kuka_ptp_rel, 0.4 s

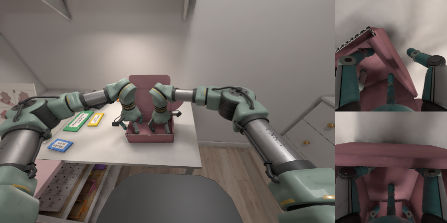R joints 90 2 -98 76 -118 98 68, 513 56 17, -1 0 -100, -91 42 1, 73, tips 0 -44 147, 38 22 147, -39 23 146. L joints 84 39 -85 101 -133 115 117, 501 205 40, 0 4 -100, -6 100 4, 83, tips 0 48 147, 43 -25 147, -43 -26 147. Torso joints 255. Base. Camera 108 5 518, 75 3 -67, 5 -100 0

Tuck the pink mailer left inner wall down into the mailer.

R: GRIP(70.8)
R: SET_index({index_x -0.1, index_y 1.1, index_z 0.0})
R: SET_middle({middle_x 0.0, middle_y -0.7, middle_z -1.0})
L: PTP_REL {A1 -1.77, A2 0.60, A3 0.94, A4 -1.05, A5 0.40, A6 -2.14, A7 -0.64}
L: GRIP(68.3)
L: SET_thumb({thumb_x 0.0, thumb_y -5.4, thumb_z -4.6})
L: SET_index({index_x -3.0, index_y 1.6, index_z -1.4})
L: SET_middle({middle_x 3.0, middle_y 1.6, middle_z -1.5})
